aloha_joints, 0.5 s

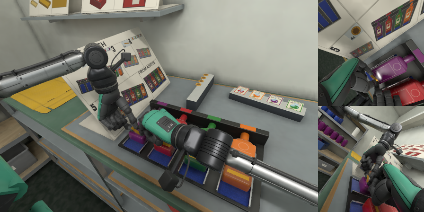R joints 73 13 -83 106 35 -23 30, 376 272 62, 13 64 -76, 15 75 65, 0, tips 21 44 80, 17 48 125, 6 44 75, -10 40 67, -22 39 60. L joints 95 92 -77 125 101 -96 128, 376 308 74, 0 -67 -74, 9 -74 67, 3, tips 15 -34 124, 16 -62 124, 7 -43 74, -10 -41 65, -21 -39 59. Torso joints 200. Base. Head 31 29. Camera 156 47 391, 65 46 -60, 51 -85 -9
[1.654, 1.600, -1.336, 2.175, 1.755, -1.677, 2.229, 0.03, 0.015, -0.034, 0.124, 0.016, -0.062, 0.124, 0.007, -0.043, 0.074, -0.010, -0.041, 0.065, -0.021, -0.039, 0.059, 1.276, 0.232, -1.454, 1.851, 0.614, -0.393, 0.526, 0.00, 0.021, 0.044, 0.080, 0.017, 0.048, 0.125, 0.006, 0.044, 0.075, -0.010, 0.040, 0.067, -0.022, 0.039, 0.060, 0.200, 0.000, 0.000, 0.000, 0.550, 0.501]

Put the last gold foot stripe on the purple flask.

[1.653, 1.605, -1.335, 2.169, 1.756, -1.679, 2.220, 0.03, 0.015, -0.034, 0.125, 0.015, -0.063, 0.126, 0.007, -0.043, 0.074, -0.010, -0.040, 0.065, -0.021, -0.039, 0.059, 1.276, 0.231, -1.459, 1.846, 0.615, -0.394, 0.524, 0.00, 0.021, 0.045, 0.081, 0.018, 0.041, 0.123, 0.006, 0.043, 0.075, -0.010, 0.040, 0.067, -0.022, 0.039, 0.060, 0.200, 0.000, 0.000, 0.000, 0.549, 0.501]
